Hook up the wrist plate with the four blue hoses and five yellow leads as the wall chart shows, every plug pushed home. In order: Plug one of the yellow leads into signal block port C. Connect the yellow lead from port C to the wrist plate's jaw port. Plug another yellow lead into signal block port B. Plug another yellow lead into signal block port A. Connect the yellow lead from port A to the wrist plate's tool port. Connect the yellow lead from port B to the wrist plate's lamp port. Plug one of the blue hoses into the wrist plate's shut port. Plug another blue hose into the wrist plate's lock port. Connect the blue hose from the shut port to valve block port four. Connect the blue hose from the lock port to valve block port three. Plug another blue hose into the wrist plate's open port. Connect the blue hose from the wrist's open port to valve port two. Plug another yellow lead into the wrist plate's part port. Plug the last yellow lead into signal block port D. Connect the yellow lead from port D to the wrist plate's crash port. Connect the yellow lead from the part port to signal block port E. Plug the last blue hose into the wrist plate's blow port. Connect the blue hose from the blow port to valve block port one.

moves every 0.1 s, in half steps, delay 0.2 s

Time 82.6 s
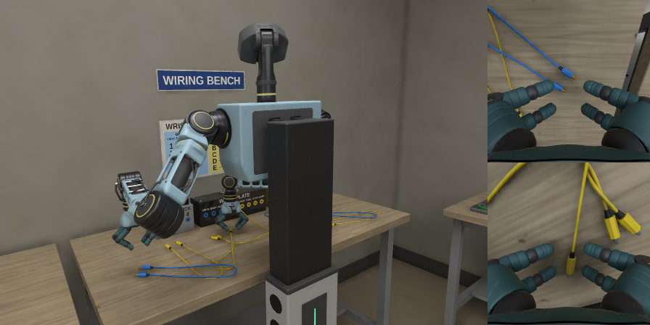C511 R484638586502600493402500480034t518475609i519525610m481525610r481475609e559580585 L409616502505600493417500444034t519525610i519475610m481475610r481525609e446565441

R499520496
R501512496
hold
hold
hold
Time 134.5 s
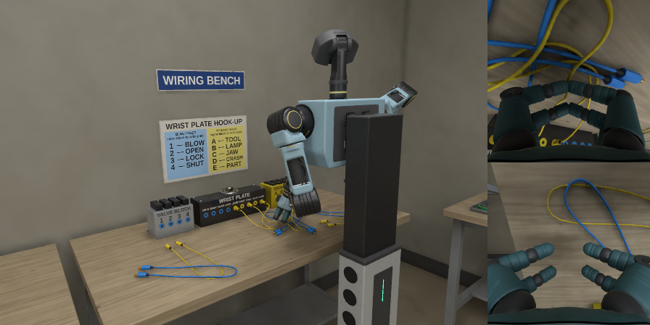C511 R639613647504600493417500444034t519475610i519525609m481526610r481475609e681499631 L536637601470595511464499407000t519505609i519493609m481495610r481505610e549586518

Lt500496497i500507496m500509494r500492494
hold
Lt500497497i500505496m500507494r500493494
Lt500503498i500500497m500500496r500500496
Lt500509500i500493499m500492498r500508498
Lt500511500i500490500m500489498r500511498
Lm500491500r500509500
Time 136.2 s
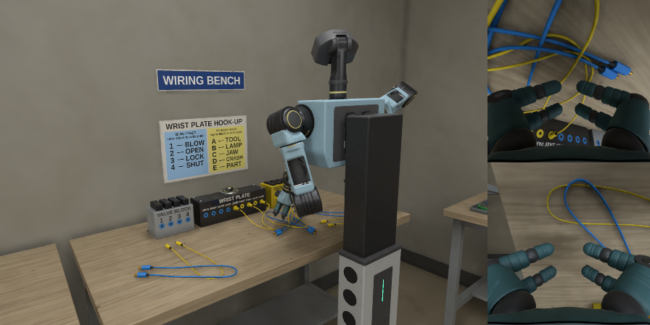C511 R639613647504600493417500444034t519475610i519525609m481526610r481475609e681499631 L535628600470595510470500405017t519517609i519483609m481484609r481516609e550585518

L445494426500398490500e504498491
L444504420500394492500e511494486
L445508414501396492500e515492476
L459518405501404492500e527486462
L477532398503418494500e528480440
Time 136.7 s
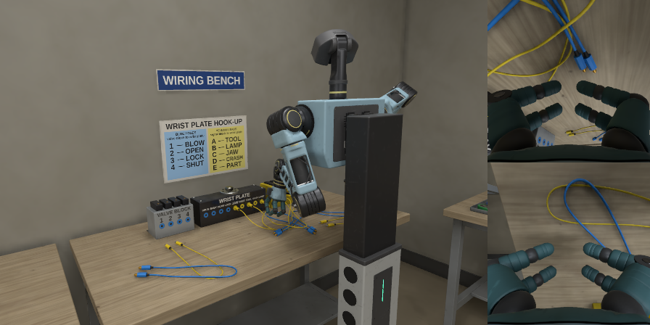C511 R639613647504600493417500444034t519475610i519525609m481526610r481475609e681499631 L527624588475597494525501403017t519517609i519483609m481484609r481516609e552585517

L493550409501440496500e522480437
L500566437500464500500
L502562468
L500542488
hold
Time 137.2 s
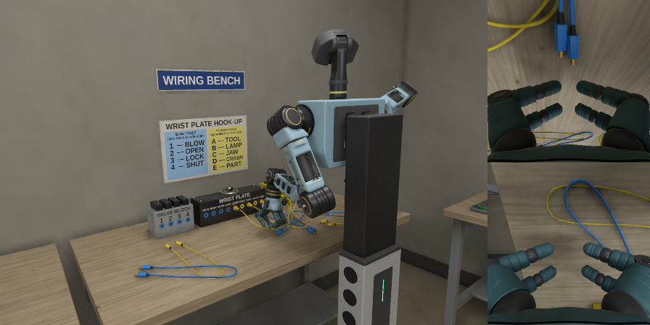C511 R639613646504600493417500444034t519475610i519525609m481526610r481475609e681499631 L523631570485598485570500429017t519517609i519483609m481484609r481516609e556582507

hold
hold
hold
L505510497500498500500
L509520498
L511530498500496498500
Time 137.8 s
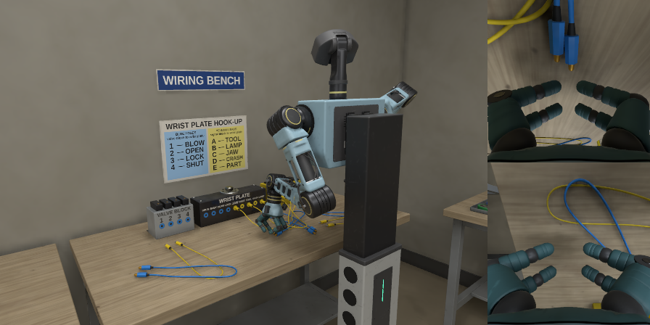C511 R639613647504600493417500444034t519475610i519525609m481526610r481475609e681499631 L523636569485598484572500430017t519517609i519483609m481484609r481516609e556581506

L510532500
L511528504
L512522510502500500500
hold
L507508505t500500501
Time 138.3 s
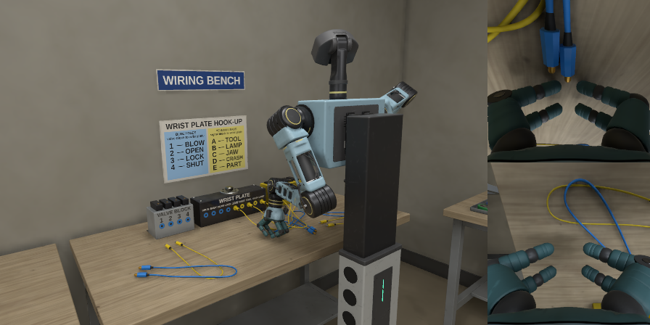C511 R639613647504600493417500444034t519475610i519525609m481526610r481475609e681499631 L525641569486598484573499432017t519517609i519483609m481484609r481516609e557581506

Li500499502
Lt500501502
hold
Lt500502503i500498503
Lt500497502i500503502m500505500r500495500
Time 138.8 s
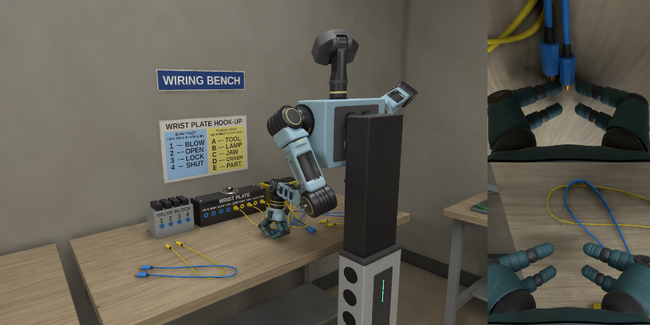C511 R639613646504600493417500444034t519475610i519525609m481526610r481475609e681499631 L526642571486598485573500432014t519515608i519484608m481484609r481516609e557581507

hold
Lt500496501i500504501m500505500r500495500
Lt500496501i500504501m500505500r500495500
Lt500496501i500504501m500505500r500495500
Lt500501501i500499501m500505500r500495500
